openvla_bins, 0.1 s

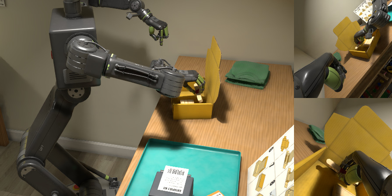R 227 -37 1695, 49 74 47, 87 -46 -19, 14, tips 14 31 124, 20 60 125, 4 60 125, -12 59 122, -27 58 109. L 71 -273 1873, 23 90 36, -80 -3 60, 0, tips 21 -44 81, 18 -48 125, 6 -43 74, -10 -40 67, -22 -38 60. Base. Camera 1732, -2 -86 -50

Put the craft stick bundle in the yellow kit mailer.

128 132 130 128 131 130 1 128 128 128 128 128 128 128 128 128 128 128 128 128 128 128 128 128 128 128 128 128 0 128 128 128 128 128 128 128 128 128 128 128 128 128 128 128 128 128 128
